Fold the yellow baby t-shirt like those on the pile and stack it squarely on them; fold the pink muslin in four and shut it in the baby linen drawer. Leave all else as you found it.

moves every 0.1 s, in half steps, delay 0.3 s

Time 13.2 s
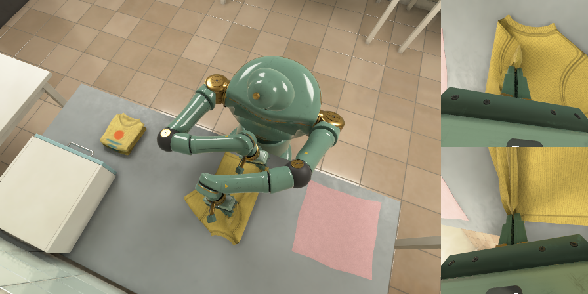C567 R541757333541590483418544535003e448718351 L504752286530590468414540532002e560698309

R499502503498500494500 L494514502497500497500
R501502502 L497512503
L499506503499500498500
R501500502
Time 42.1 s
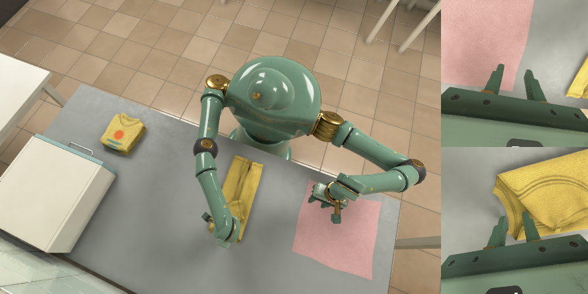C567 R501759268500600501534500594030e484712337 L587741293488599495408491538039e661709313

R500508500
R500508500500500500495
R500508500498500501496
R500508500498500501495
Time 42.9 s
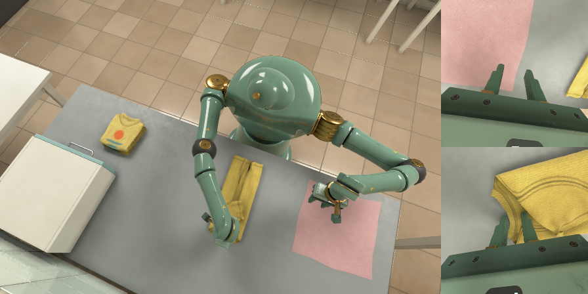C567 R500762268500600500535500594023e483713337 L587741293488599495408491538039e661709313

R501508504
R501508504500498500497
R502508506
R502508506500500500497
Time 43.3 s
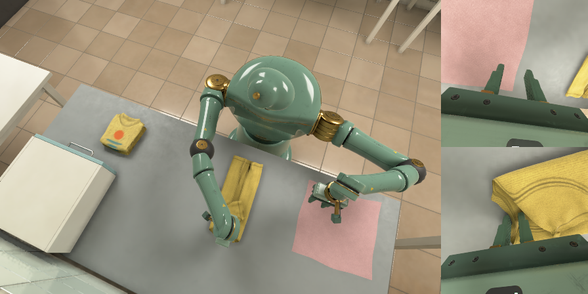C567 R501762269500600500535500594015e481714337 L587741293488599495408491538039e661709313

R502508506
R501508504500500500497
R501508504
hold
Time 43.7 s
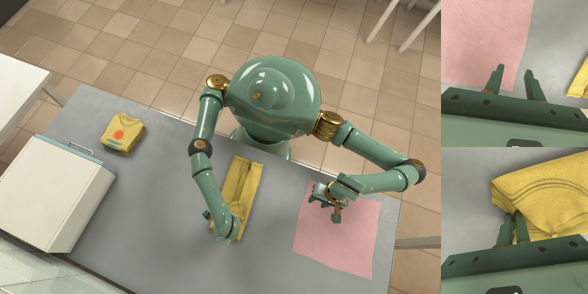C567 R501762270500600500534500594008e479714338 L587741293488599495408491538039e661709313

hold
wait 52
R502502506498500501500
R503494507
R503486507497500503500
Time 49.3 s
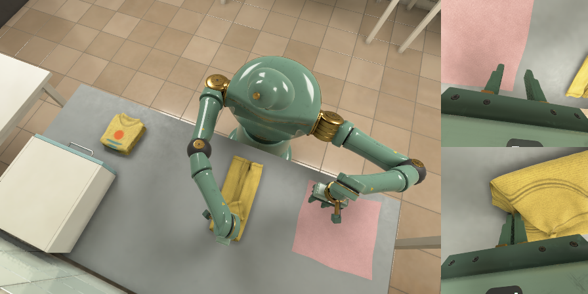C567 R501762270500600500534500594003e478714338 L587741293488599495408491538039e661709313

R504478509497500503500
R505472513496500501500
R505470513496500501500
R504468516494500502500
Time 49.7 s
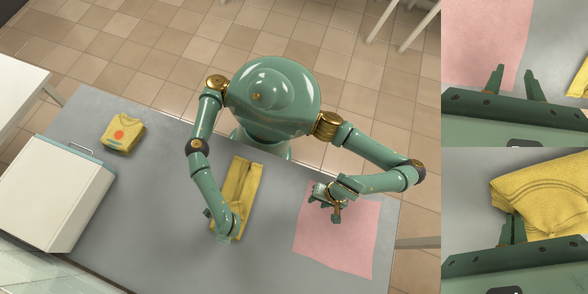C567 R501761271499600499535502594003e476713339 L587741293488599495408491538039e661709313

R505466517494500502500
R506464521494500502500
R509464522494500502500
R510462526494500502500
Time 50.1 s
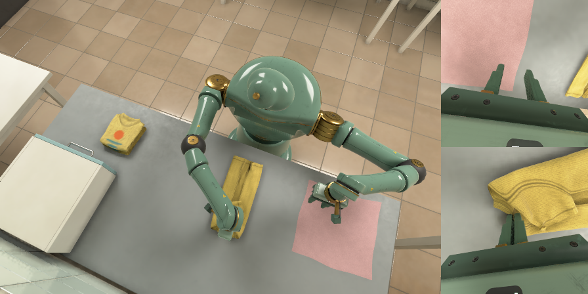C567 R502755273498600495534505594003e472709340 L587741293488599495408491538039e661709313

R509462529494500502500
R511462532494500502500
R511464534494500502500
R512464536493500503500
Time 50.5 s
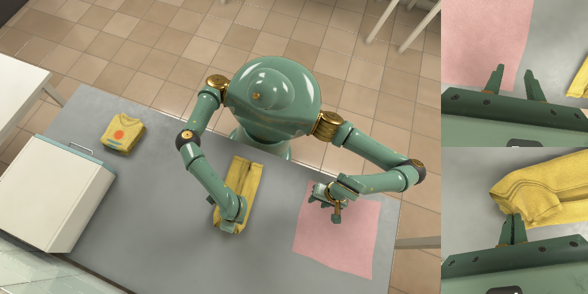C567 R504747278496599491534510593003e468705343 L587741293488599495408491538039e661709313

R514468540493500503500
R515470543493500503500
R516472545494500502500
R516474545495500504500
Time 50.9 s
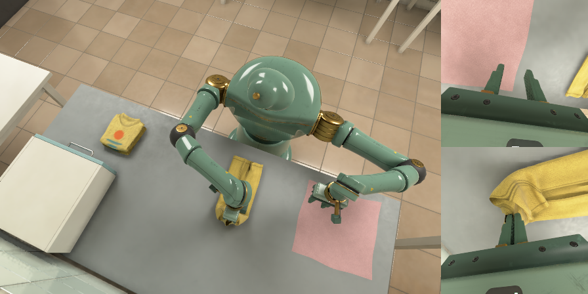C567 R507739285494599485534516593003e464700346 L587741293488599495408491538039e661709313

R517478547493500505500
R517484547493500503500e488494509
R517488547493500503500
R517492547494500502500
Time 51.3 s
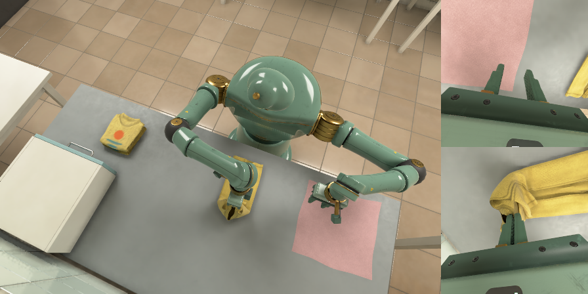C567 R510734294492598480534522592003e460696349 L587741293488599495408491538039e661709313

R517494549494500502500
R517498549493500503500
R517504547493500503500
R515508543494500502500
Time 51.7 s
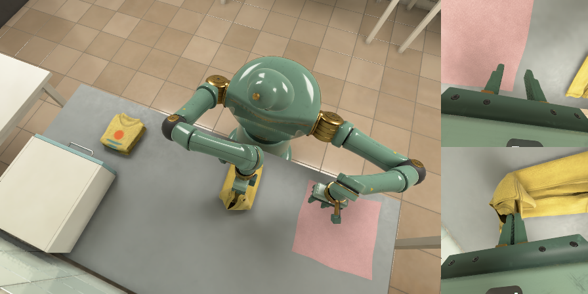C567 R514731304489596474533528590003e458694352 L587741293488599495408491538039e661709313

R514510542495500504500
R514512542495500504500
R516514539494500502500
R514518535494500502500
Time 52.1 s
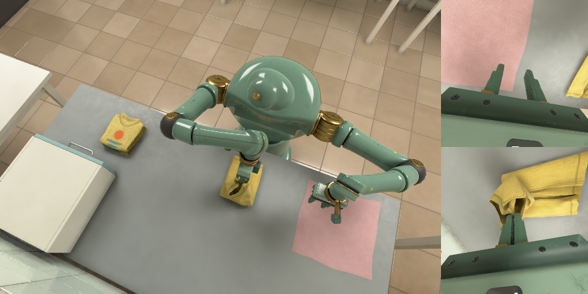C567 R517732313488594469532534588003e457693353 L587741293488599495408491538039e661709313

R511520532494500502500
R510520530494500502500e509512490
R509520529494500502500
R510520524494500502500
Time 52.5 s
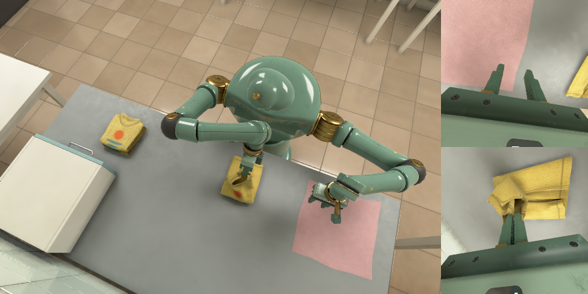C567 R520736322485592464531539586003e458693352 L587741293488599495408491538039e661709313

R508520520
R506518519498500501500
R505516517496500501500
R506514515
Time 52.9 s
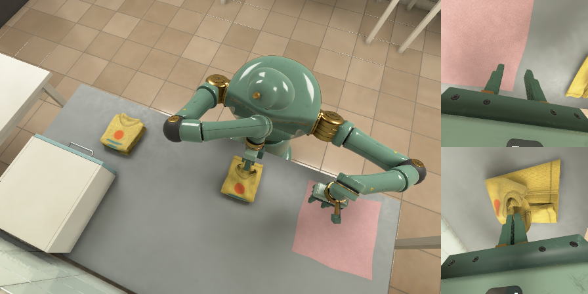C567 R522739327484590460531543585003e460695350 L587741293488599495408491538039e661709313

R504512511498500501500
R501508508498500501500
hold
hold
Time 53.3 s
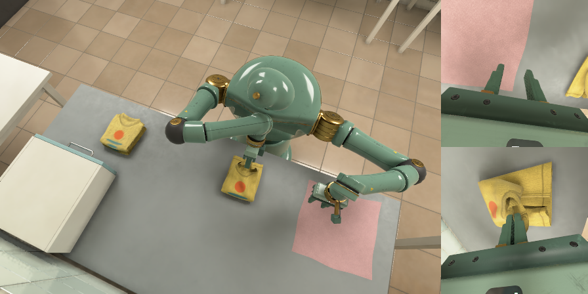C567 R523743331483589458531545584003e461696349 L587741293488599495408491538039e661709313

hold
R500498500
R501500502
R502502506
R504506509
R505510513502500499500
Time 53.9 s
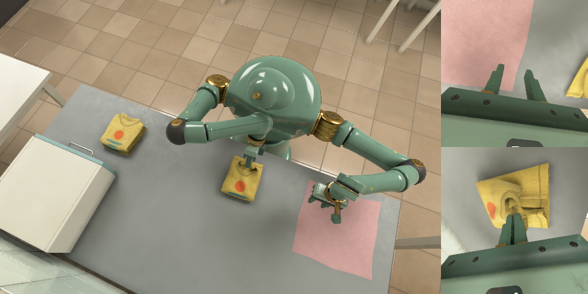C567 R524744331483589457530546583003e462696349 L587741293488599495408491538039e661709313

R506512515
R506514515502500499500
R506516515502500499500
R505518513
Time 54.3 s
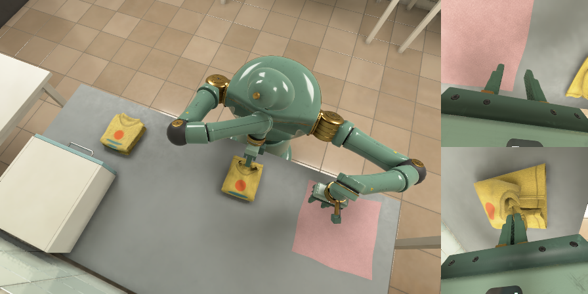C567 R524746333483589458531546584003e462697348 L587741293488599495408491538039e661709313

R505518513502500499500
R505518513504500499500
R504518511
R503516507
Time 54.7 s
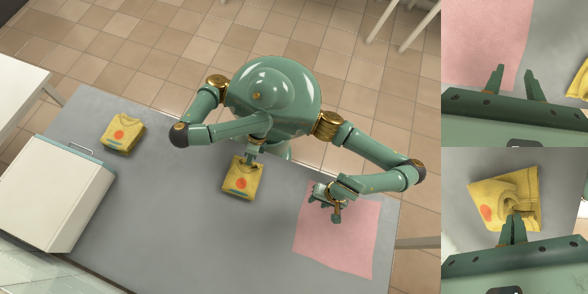C567 R526750336483590459531544584003e464700346 L587741293488599495408491538039e661709313

R502514506
R502512506502500499500
R502508506
hold
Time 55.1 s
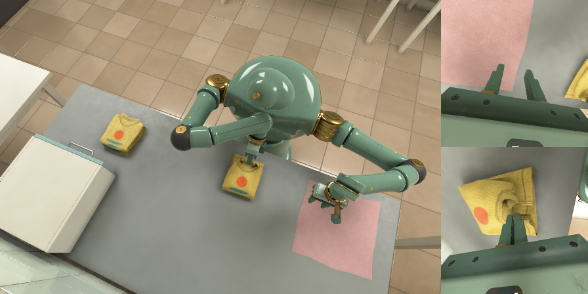C567 R526753338484590460531543585003e465702345 L587741293488599495408491538039e661709313

hold
hold
R501500502502500499500
R501500504506500498500
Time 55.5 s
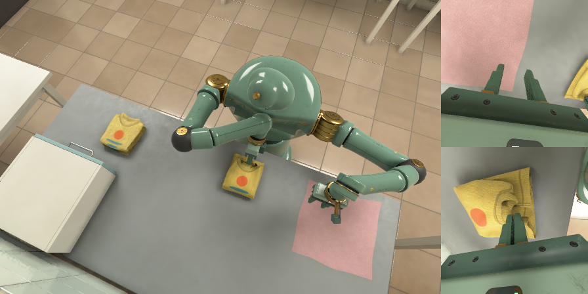C567 R527755338484591461531542585003e465703344 L587741293488599495408491538039e661709313

R502500506506500498500
R503500507506500498507
R503500507509500496500
R503498507513500495511
R502498506513500495500
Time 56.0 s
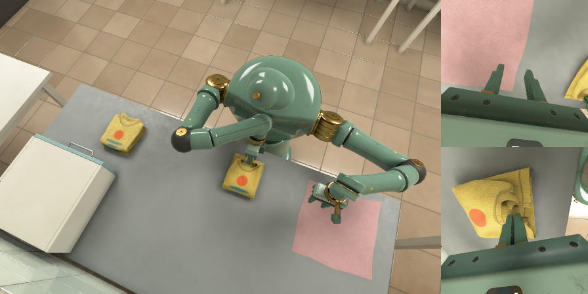C567 R527756339485592464532539586003e465704344 L587741293488599495408491538039e661709313

R502498506513500495510e490522497
R503498507513500495500
R502498506513500495510
R502496506513500495500
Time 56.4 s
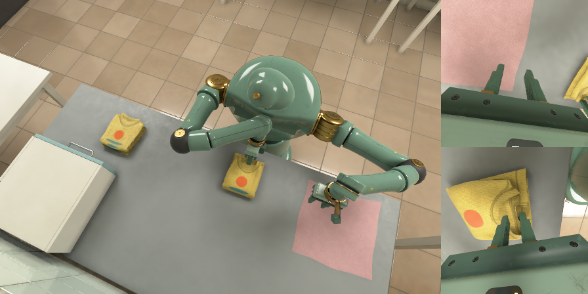C567 R527756340488595471533531589020e463707344 L587741293488599495408491538039e661709313

R501498508511500496500
R501498504507500497500
R501498502
hold
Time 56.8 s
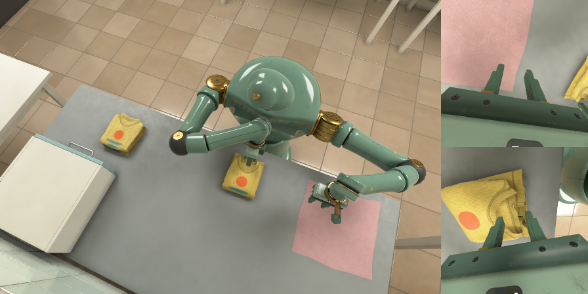C567 R528755341492598481534521592040e462711344 L587741293488599495408491538039e661709313

hold
hold
R501494502498500501504
R501486502498500501510
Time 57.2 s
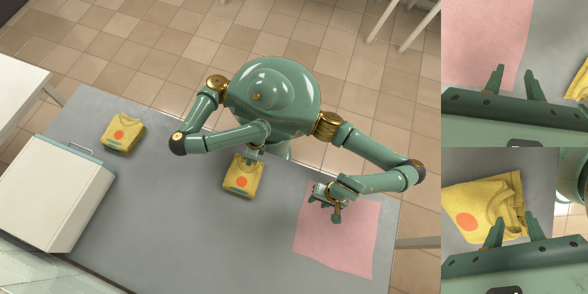C567 R528755342493599484534517593040e461712344 L587741293488599495408491538039e661709313

R501480502498500501500
R501476502498500501516
R501474502496500501500
R501476502496500501504
R501480502
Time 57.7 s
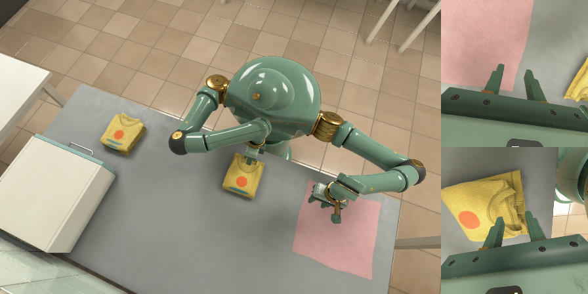C567 R528753342493598483534518592040e461710344 L587741293488599495408491538039e661709313

R500484500
R500490500
R501496502498500501500
hold
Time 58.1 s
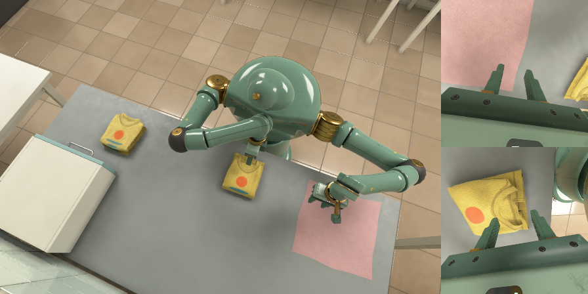C567 R528748342492598481534520592060e462705345 L587741293488599495408491538039e661709313

hold
hold
B495498500
B485493500
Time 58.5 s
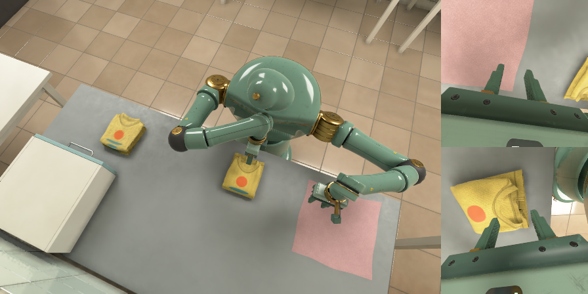C567 R528747342492598481534521592060e462705345 L587741293488599495408491538039e661709313

R500496504 B474489500
B464484501
B456481501
B449478501
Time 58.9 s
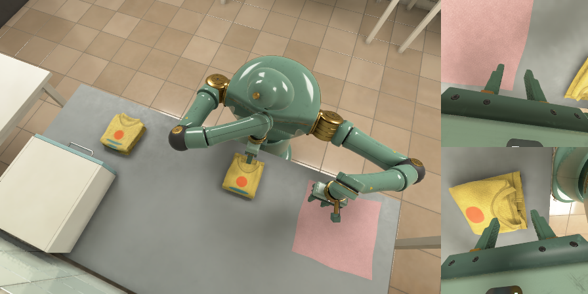C567 R528747344492598481534521592060e462705348 L587741295488599495408491538039e660709316

B443476500
B440474501
B439473501
B440474501
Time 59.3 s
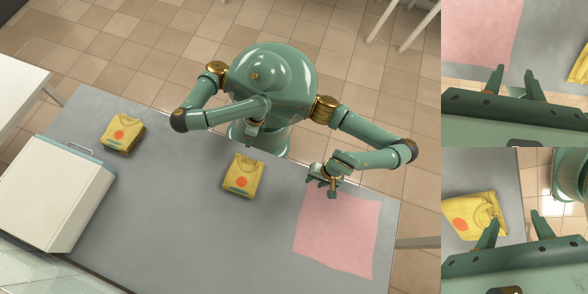C567 R528747364492598481533521592060e462704368 L587741315488599495408491538039e661709336

B442475501
B447477501
B454480500
L499500498 B462484500
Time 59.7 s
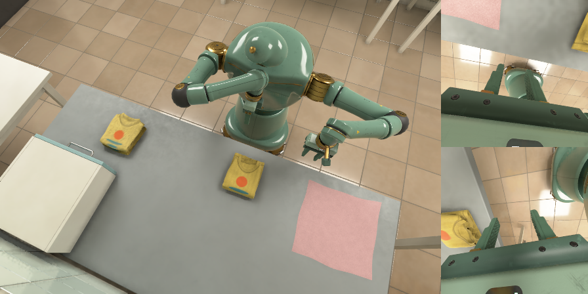C567 R528747396492598481533521592060e462704402 L587741347488599495408491537039e661709371

B471488500
B482492500
hold
hold
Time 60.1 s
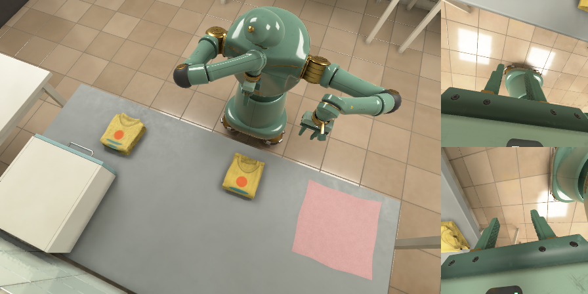C567 R528747414492598480533521592060e462704417 L587740366488599495408491537039e661709386

hold
hold
hold
hold
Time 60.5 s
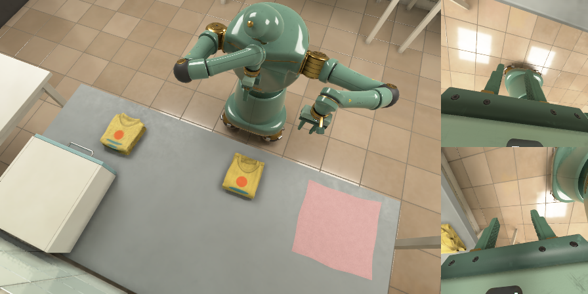C567 R528747419492598481533521592060e462705422 L587741370488599495408491537039e660709391

hold
hold
R503500497498500501500 L490498497500500500505
R504504490494500502500 L481500490499500498503
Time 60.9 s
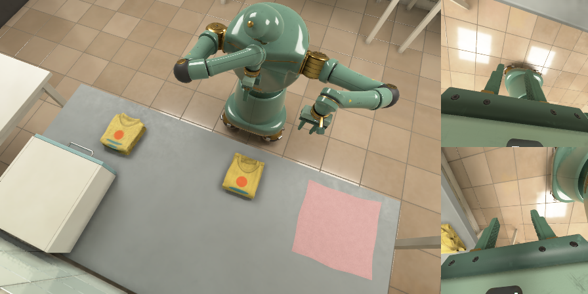C567 R528747419492598481533521592060e462704422 L587741370488599495408491537039e660709391

R505506485493500503500 L473500487
R505506485491500504504 L468498485499500498503
R506506483491500504500 L465498482
R507508480488500503500 L461500479497500499504
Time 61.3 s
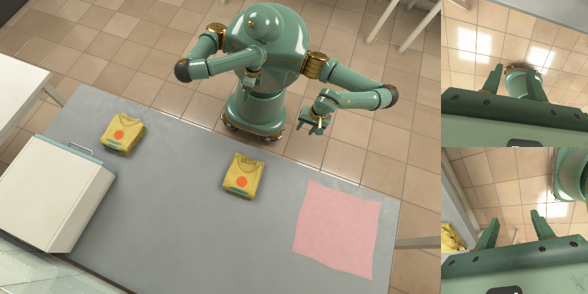C567 R528747418491597479533523592060e463704422 L585741369489599495408492537042e659708389

R510510477486502503500 L456500477
R510510477487502505500 L454498475497500499503
R509510475487500505500 L451498474
R510510472484500504500 L450500471497500499503
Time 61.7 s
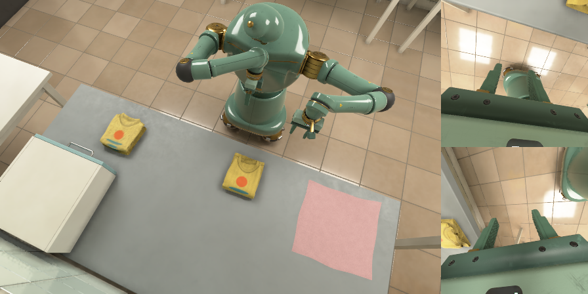C567 R530749414489595472532530590064e465703421 L577741365490599494407493537048e652706384

R512510471484500504500 L447500469497500499500
R512512471485500506500 L446500468497500497503
R512512470483500507500 L444500468
R511512468483502505504 L444500466497500499503
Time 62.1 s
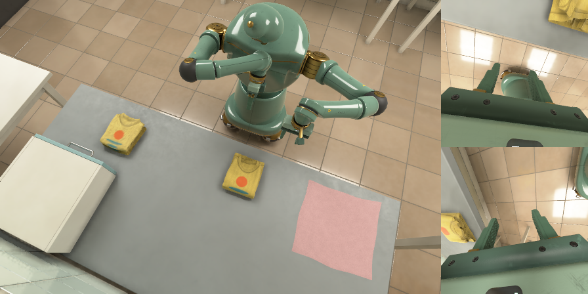C567 R532751408485592463532540586064e469701420 L567741359492599494407495537054e641703378

R513512469483502505500 L443500465497500499500
R513512469483500507500 L443502465497500497504
R512512470483500507500 L445502464
R512512470483500505500e530482501 L445502466497500499500
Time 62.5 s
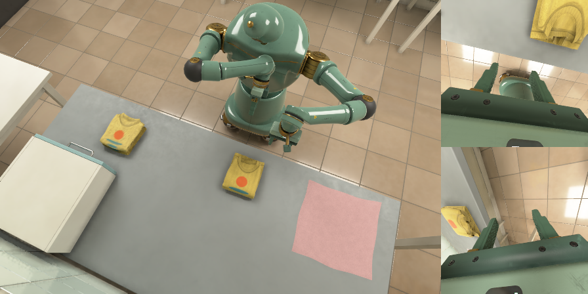C567 R534754401481586452531551580068e474700419 L555741352494600493407497538060e628702373

R512512470483500505500e531478503 L445504464497500499500
R512512470485500506500e536480503 L442506463496500500504
R510512472485500506500e538486502 L441512461
R510512472484500504500e534488499 L443520460
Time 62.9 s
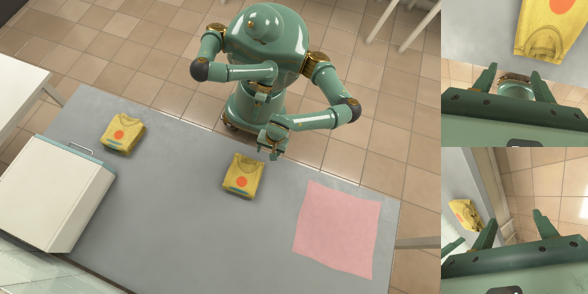C567 R537757394477578442528562573068e480698418 L543742344496600492407499537064e614701370

R511512474486500503500 L449526464
R509510475487500505504 L458528471
R511506478487500505500 L473526481
R509506479488500503500 L487530488498500501505
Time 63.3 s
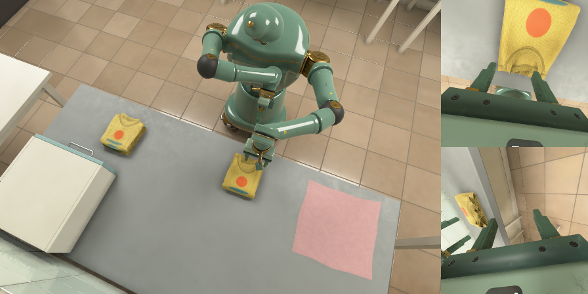C567 R539760387473570434525571565068e488694419 L531745336496600491407500538068e599704369

R508508482490500502497 L495534493
R506508483491502504500 L499536496
R506506487493500503500 L500532500500500500497
R504504490494500502500 L500528500
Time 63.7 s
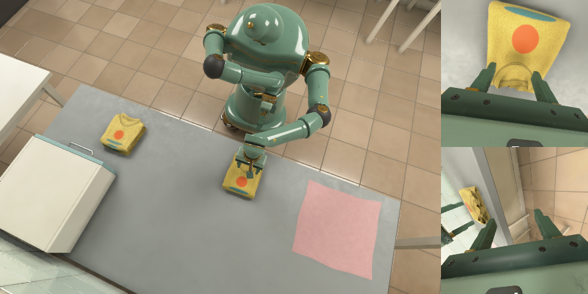C567 R541762382471563428523578558072e493695418 L524751331496599491407500538072e591709369

R502502495496500501500 L501516502
hold
R501498502
hold
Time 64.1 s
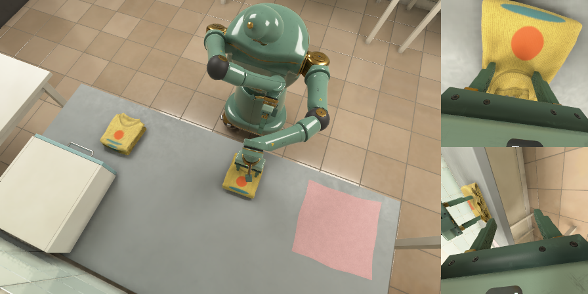C567 R542763378469558424522582553072e497696418 L524759330497599491407500537070e591713368

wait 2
L501502502
L501504502504500499500
L501504502
L499504503504500499500
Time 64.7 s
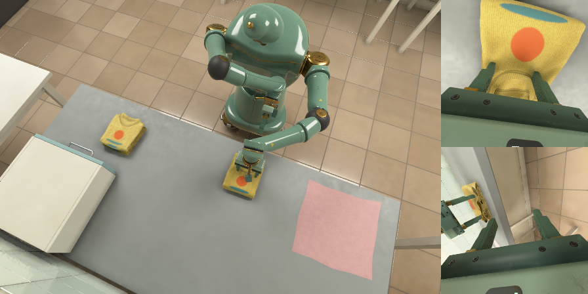C567 R542763378469557424522582553069e497696418 L524759331496599490407500537070e591713368

hold
hold
L503502507
L505502513
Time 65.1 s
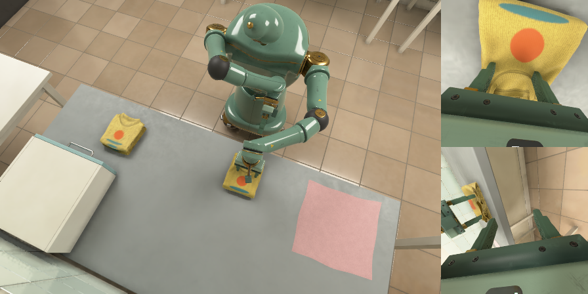C567 R542763378469558424522582553069e497696418 L524760331497600493407500538070e590714368

L507502519
L508502520
L510500524
L511500528
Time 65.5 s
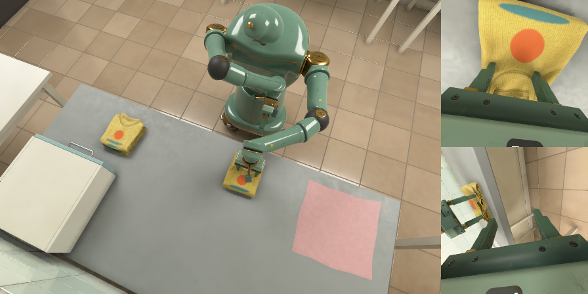C567 R542763378469558424522582553069e497696418 L524760332497600493407500538070e591714368

L512502530
L514502531502500499500
L515502533
L515502533
